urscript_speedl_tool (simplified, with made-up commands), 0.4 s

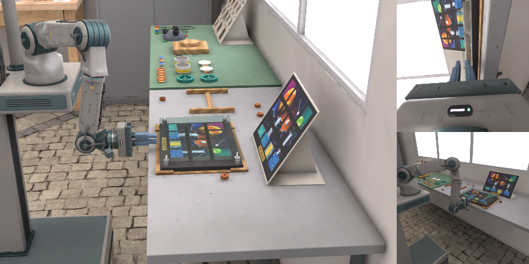R -152 779 1661, 100 0 7, 0 100 0, 11. Base. Camera 822, 0 41 91, 100 0 0

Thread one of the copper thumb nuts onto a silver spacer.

speedl(in_tool([-0.029, -0.124, -0.023, -0.12, 0.08, -0.15]), a=5)
rq_move(158)
set_base([0.000, 0.000, 0.000])
